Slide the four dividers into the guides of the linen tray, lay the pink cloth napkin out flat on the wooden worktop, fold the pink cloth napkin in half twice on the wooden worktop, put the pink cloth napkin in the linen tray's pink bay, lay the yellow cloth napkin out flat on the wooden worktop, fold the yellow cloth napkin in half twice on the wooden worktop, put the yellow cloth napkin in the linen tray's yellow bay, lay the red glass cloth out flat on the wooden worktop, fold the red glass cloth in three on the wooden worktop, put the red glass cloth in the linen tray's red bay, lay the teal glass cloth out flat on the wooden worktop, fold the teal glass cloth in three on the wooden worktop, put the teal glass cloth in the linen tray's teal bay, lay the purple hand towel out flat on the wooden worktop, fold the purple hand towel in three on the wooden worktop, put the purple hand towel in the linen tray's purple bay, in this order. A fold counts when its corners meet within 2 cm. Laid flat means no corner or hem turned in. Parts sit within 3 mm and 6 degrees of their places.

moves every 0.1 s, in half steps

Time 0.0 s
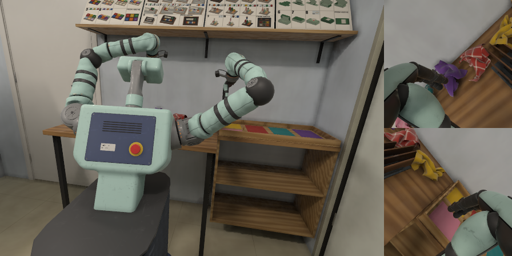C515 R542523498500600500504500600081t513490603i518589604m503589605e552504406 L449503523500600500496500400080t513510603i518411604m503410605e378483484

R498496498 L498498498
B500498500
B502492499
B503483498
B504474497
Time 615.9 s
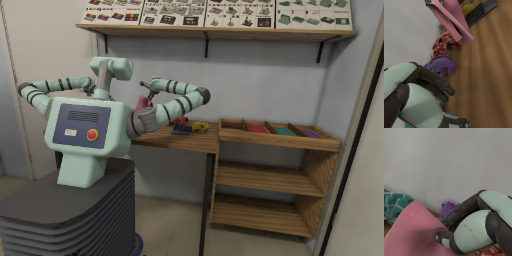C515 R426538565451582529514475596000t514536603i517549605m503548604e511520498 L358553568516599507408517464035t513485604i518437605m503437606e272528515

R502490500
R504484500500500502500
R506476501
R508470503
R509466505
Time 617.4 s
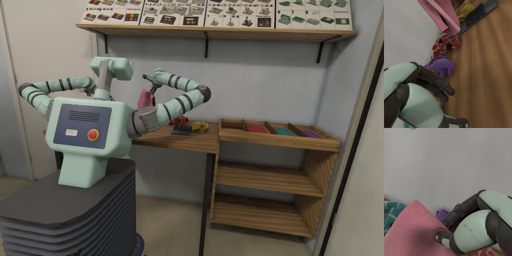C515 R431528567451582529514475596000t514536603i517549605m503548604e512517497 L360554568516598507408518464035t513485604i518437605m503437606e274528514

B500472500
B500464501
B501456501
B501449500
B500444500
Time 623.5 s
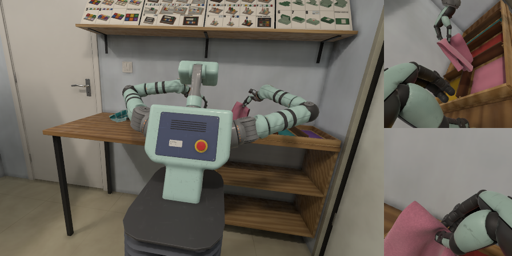C515 R585540565451582529514474596000t514536603i517549605m503548604e629527462 L515543544531594516416534458035t513485604i518437605m503437606e409524527

hold
R498498496
hold
hold
hold
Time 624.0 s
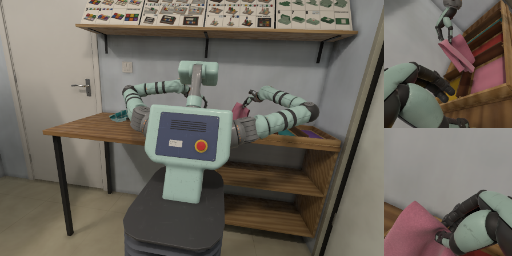C515 R585541565451582529514474596000t514536603i517549605m503548604e629527462 L515543544531594516416534458035t513485604i518437605m503437606e409524527

hold
R496496498 L498496498
L496496498
hold
hold
R498496498
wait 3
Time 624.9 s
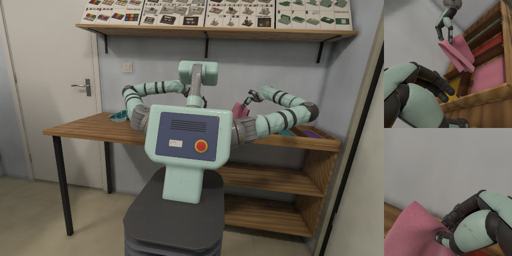C515 R585541565451582529514474596000t514536603i517549605m503548604e629527462 L514543544531594516416534458035t513485604i518437605m503437606e408524526

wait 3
R498502498498500500500
R498510496496500500500
R500514496496500500500
R500516496494500501500
R500518496
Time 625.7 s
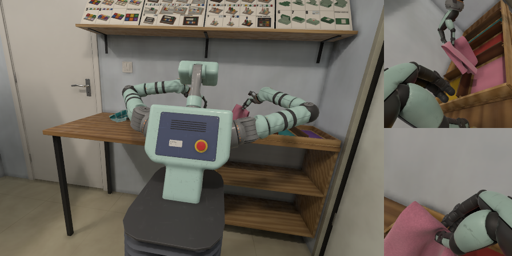C515 R585544565450583526514478596000t514536603i517549605m503548604e629528462 L514543544531594516416534458035t513485604i518437605m503437606e408524526

R500520496
R500520496502500498500
R498520496504500498500
R495518495504500498500
R493516493503502496500
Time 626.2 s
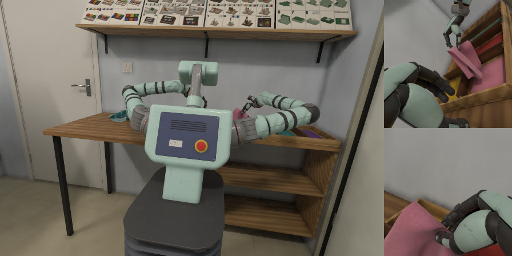C515 R585550564451583528514476596000t514536603i517549605m503548604e630529460 L514543544531594516416534458035t513485604i518437605m503437606e408524526

R489514489505502491500
R486512488505502489500
R486512486505502491500
R484514486505502491500
R484514486503502490500
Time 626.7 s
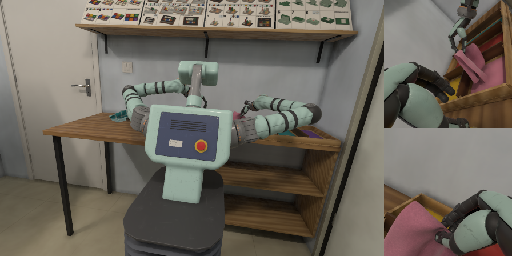C515 R582555562459585533514470595000t514536603i517549605m503548604e630529458 L514543544531594516416534458035t513485604i518437605m503437606e408524526

R484514486501502490500
R484514486499502492500
R486512486499504490500
R486512486499504490500
R486512488499502490500
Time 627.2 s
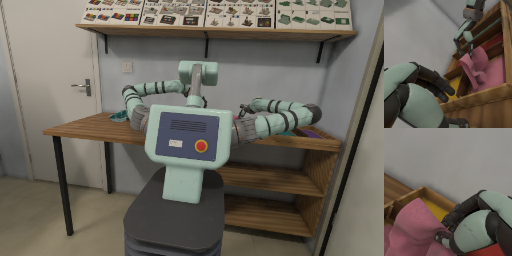C515 R579560558468589534514469594000t514536603i517549605m503548604e630529458 L514543544531594516416534458035t513485604i518437605m503437606e408524527

R489510489499502492500
R491506491499502494500
hold
hold
hold
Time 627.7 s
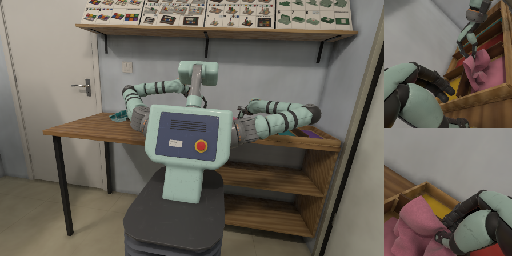C515 R577562557472590533513469594000t514536603i517549605m503548604e630529459 L514543544531594516416534458035t513485604i518437605m503437606e408524527

R500486500498500498500
R500472502496502497500
R500464504491504493500e493490523
R500458504489502491500
R498452504489502489500
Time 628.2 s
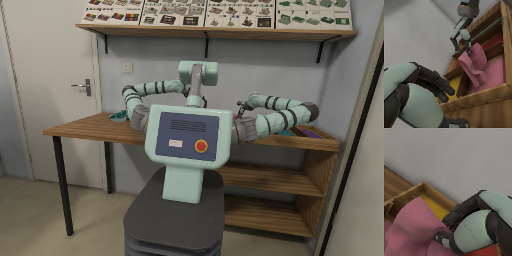C515 R578557558476593529514474595000t514536603i517549605m503548604e629527462 L514543544531594516416534458035t513485604i518437605m503437606e408524526

R498452502491504489500
R494452501493504491500
R490452499495502493500
R486452498495502493500
R481454496497502492500
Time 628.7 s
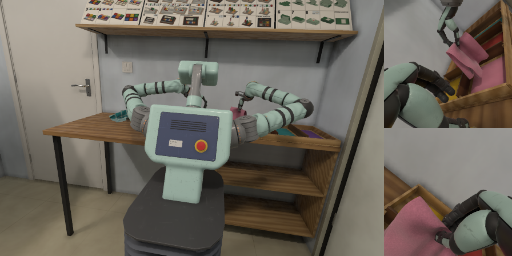C515 R577543558485596522514480597000t514536603i517549605m503548604e626524469 L514543544531594516416534458035t513485604i518437605m503437606e408524526

R479454494497500492500
R481454494497502492500
R483458496497502492500
R483462496497502494500
R485466494497500494500
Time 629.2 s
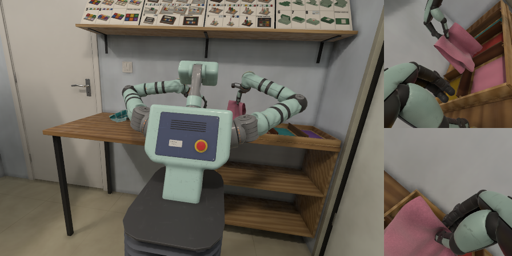C515 R572533557492598519514482597000t514536603i517549605m503548604e622520476 L514543544531594516416534458035t513485604i518437605m503437606e408524526

R487470493500500496500
R491480495
hold
hold
hold
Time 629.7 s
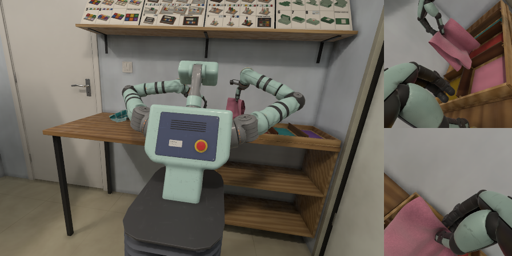C515 R571529557494598519514482597000t514536603i517549605m503548604e620518477 L514543544531594516416534458035t513485604i518437605m503437606e408524526

hold
hold
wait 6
R499498512500496498500
R501498528500492498500
R503500540502488498500
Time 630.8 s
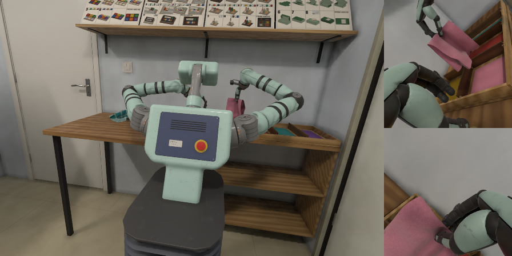C515 R571529560494598518511483598000t514536603i517549605m503548604e620518479 L514543544531594516416534458035t513485604i518437605m503437606e408524526

R506502548503484496500e487508528
R506500552503482496500
R502500552503482496500
R502502552503482496500
R504502552503482496500
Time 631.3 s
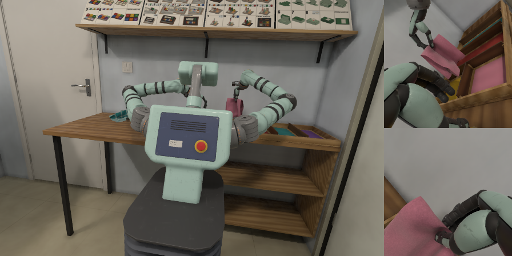C515 R572530573495598518496481598000t514536603i517549605m503548604e616521487 L514543544531594516416534458035t513485604i518437605m503437606e408525527

R504500554503482496500 L500498498
R504502554502482496500
R502504550504482498500
R501504544504482498500
R502510534504486498500
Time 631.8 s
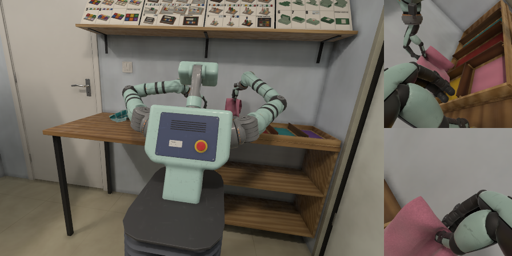C515 R574532588494598519478480595000t514536603i517549605m503548604e609525497 L514543545531594516416534458035t513485604i518437605m503437606e409525527

R501516524504492498500
R501522510
R502526502
R502528498
R500530496500500500500
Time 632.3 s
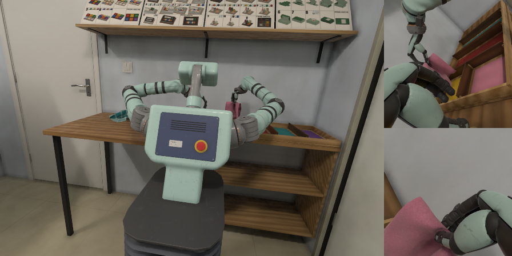C515 R574539593495598520472479594000t514536603i517549605m503548604e609529499 L514543544531594516416534458035t513485604i518437605m503437606e409525527

R498530496
R497528494
R499522490
R498516486
R496508480
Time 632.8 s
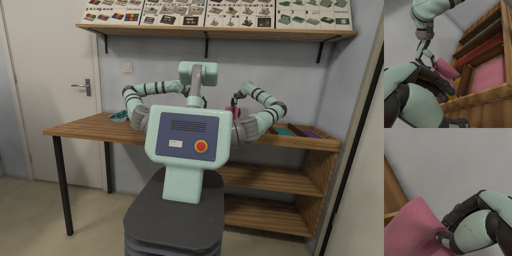C515 R574547592495598520472479594000t514536603i517549605m503548604e612532497 L514543544531594516416534458035t513485604i518437605m503437606e409525527

R495502476502500502500
R495498474
R497498472502500500500
R495498472
R495498472502500502500
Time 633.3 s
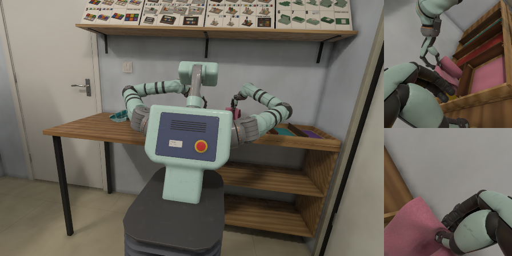C515 R573548585494597522472477593000t514536603i517549605m503548604e617533492 L514543544531594516416534458035t513485604i518437605m503437606e409525527

R497500472502500502500e514496480
R497500472504502502500
R497500472506504501500
R499502472506506501500
R499504472506506501500
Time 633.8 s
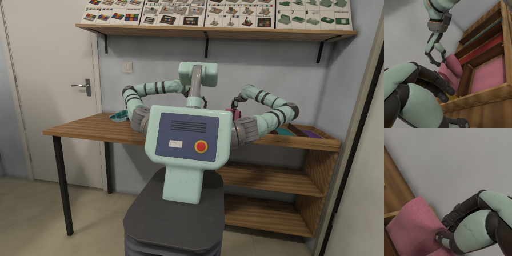C515 R573549578494596527476472593000t514536603i517549605m503548604e621532484 L514543544531594516416535458035t513485604i518437605m503437606e409525527

R497504472506506503500
R497506474506506503500
R497506474506506501500
R497508474504506500500
R497510474504508500500
